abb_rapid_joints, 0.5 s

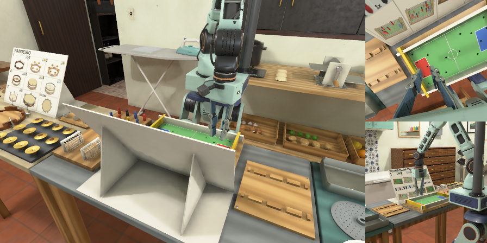R joints -35 23 -15 123 10 36 25, 399 151 929, 0 1 -100, -21 -98 -1, 26. Torso joints 379. Base. Camera 960 274 1296, -79 -36 -50, -42 91 1
MoveAbsJ [-34.6,22.7,-14.5,122.5,10.1,35.7,25.1], vmax, fine, tool0;
g_MoveTo 26.1;
Set_torso [378.9];
Set_base [0.0,0.0,0.0];

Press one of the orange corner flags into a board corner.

MoveAbsJ [-27.6,21.6,-20.9,123.1,12.5,37.3,30.0], vmax, fine, tool0;
g_MoveTo 23.8;
Set_base [-0.1,0.2,0.0];
